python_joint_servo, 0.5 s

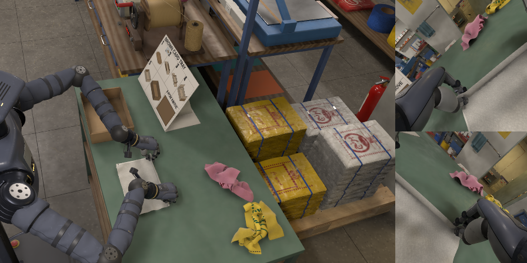R joints 63 44 -81 104 25 -60 65, 606 -155 865, 20 0 -98, 97 14 20, 0, tips 16 36 124, 26 47 125, 2 47 124, -10 43 56, -22 42 51. L joints 84 31 -109 100 28 -59 87, 607 76 864, 20 0 -98, -97 15 -20, 0, tips 15 -35 125, 26 -46 124, 8 -50 126, -10 -43 56, -22 -42 51. Torso joints 679. Base. Camera 224 -1038 2270, 33 62 -72, 93 -36 11
right.servo_j([1.101, 0.767, -1.410, 1.818, 0.441, -1.049, 1.136])
right.gripper.move(0.000)
right.move_thumb(0.016, 0.036, 0.124)
right.move_index(0.026, 0.047, 0.125)
right.move_middle(0.002, 0.047, 0.124)
right.move_ring(-0.010, 0.043, 0.056)
right.move_little(-0.022, 0.042, 0.051)
left.servo_j([1.473, 0.533, -1.894, 1.750, 0.493, -1.024, 1.526])
left.gripper.move(0.000)
left.move_thumb(0.015, -0.035, 0.125)
left.move_index(0.026, -0.046, 0.124)
left.move_middle(0.008, -0.050, 0.126)
left.move_ring(-0.010, -0.043, 0.056)
left.move_little(-0.022, -0.042, 0.051)
torso.move(0.679)
base.move(0.000, 0.000, 0.000)

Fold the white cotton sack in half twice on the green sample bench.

right.servo_j([1.099, 0.766, -1.410, 1.809, 0.440, -1.042, 1.133])
right.move_thumb(0.017, 0.055, 0.117)
right.move_index(0.021, 0.040, 0.122)
right.move_middle(0.005, 0.041, 0.120)
right.move_ring(-0.010, 0.043, 0.057)
left.servo_j([1.473, 0.533, -1.894, 1.742, 0.495, -1.016, 1.521])
left.move_thumb(0.017, -0.057, 0.116)
left.move_index(0.022, -0.040, 0.121)
left.move_middle(0.005, -0.041, 0.120)
left.move_ring(-0.011, -0.043, 0.056)
left.move_little(-0.021, -0.042, 0.051)
